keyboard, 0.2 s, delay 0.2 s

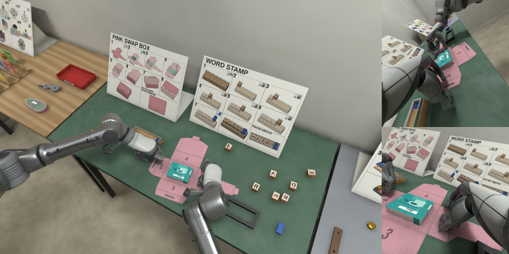R -9 909 462, -31 88 36, 34 -25 91, 10, tips 17 32 121, 18 69 122, 7 47 79, -11 43 71. L -205 903 521, 12 99 -3, -97 12 23, 19, tips 15 -24 122, 18 -71 123, 6 -47 80, -10 -43 71. Base. Camera 918, -4 79 61, 100 6 0

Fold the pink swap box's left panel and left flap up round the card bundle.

R> z7 thumb 0 -2 1 L> x4 thumb 0 -2 0 index -1 -2 1 middle 0 1 0
